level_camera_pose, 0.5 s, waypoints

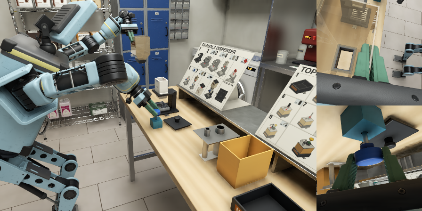R -11 458 938, 69 71 -16, 23 -1 97, 41. L -168 175 1421, 28 67 -69, -92 -1 -39, 3. Base. Camera 542, 0 41 91, 100 0 0
R497615484569571484523499597041 L458544605528567431408499461003 B500500500

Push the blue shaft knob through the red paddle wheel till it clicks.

R497609485569571484523499597030 L458544605529567431408499461000
